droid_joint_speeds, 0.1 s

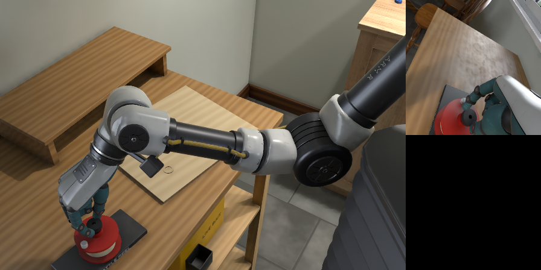R joints 26 0 85 17 -78 -27, 566 -178 908, 0 0 -100, 88 48 0, 2, tips 1 35 125, 28 59 125, 7 45 69, -9 41 62, -21 39 57. Torso joints 435. Camera 433 301 1548, -9 -73 -68, -99 12 1

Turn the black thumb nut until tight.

[0.00, 0.00, 0.00, 0.00, 0.00, 0.00, 1.00, 0.024, -0.004, -0.002, -0.013, 0.009, 0.005, 0.000, 0.000, 0.000, 0.000, 0.000, 0.000, 0.000, 0.000, 0.000, 0.000]
